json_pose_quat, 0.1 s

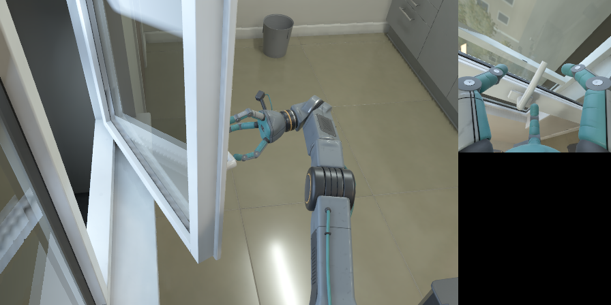R 157 -618 1179, 98 20 -6, -6 -1 -100, 99, tips 0 -57 146, 50 28 146, -50 28 146. Camera 327 188 1989, -14 -67 -73, -99 15 5
{"arm": {"position": [0.157, -0.618, 1.179], "rotation": [0.531, -0.563, 0.463, -0.433], "gripper": 0.099, "thumb": [0.000, -0.057, 0.146], "index": [0.050, 0.028, 0.146], "middle": [-0.050, 0.028, 0.146]}}

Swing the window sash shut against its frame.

{"arm": {"position": [0.192, -0.611, 1.174], "rotation": [0.552, -0.554, 0.442, -0.439], "index": [0.050, 0.029, 0.146], "middle": [-0.050, 0.029, 0.146]}}
